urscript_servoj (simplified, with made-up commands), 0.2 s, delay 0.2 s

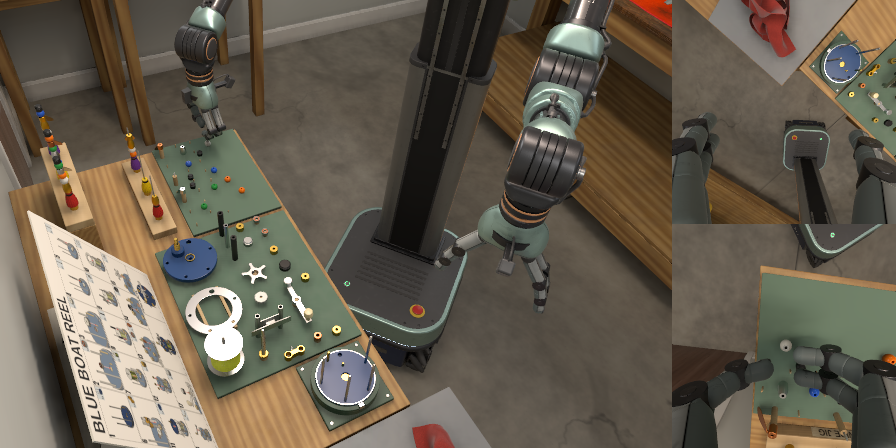R joints -24 47 95 46 -69 -58, 303 -479 46, 0 0 -100, 47 88 0, 17, tips 0 -18 129, 12 16 130, -12 16 131. L joints 55 0 57 0 -111 90, 656 237 311, 0 0 -100, 0 -100 0, 126, tips 0 75 145, 12 -74 147, -12 -74 147. Torso joints 880. Base. Camera 1242 185 1007, -63 -21 -75, -39 92 7
right: servoj([-0.4111, 0.8288, 1.6496, 0.8014, -1.2081, -1.0170])
right: rq_move(221)
right: set_thumb([0.000, -0.018, 0.129])
right: set_index([0.012, 0.016, 0.130])
right: set_middle([-0.012, 0.016, 0.131])
left: servoj([0.9549, -0.0007, 0.9869, -0.0021, -1.9414, 1.5700])
left: rq_move(0)
left: set_thumb([0.000, 0.075, 0.145])
left: set_index([0.012, -0.074, 0.147])
left: set_middle([-0.012, -0.074, 0.147])
set_torso([0.880])
set_base([0.000, 0.000, 0.0000])

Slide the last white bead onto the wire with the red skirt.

right: servoj([-0.3333, 0.6978, 1.5001, 0.7112, -1.1781, -1.1259])
right: set_thumb([0.000, -0.017, 0.129])
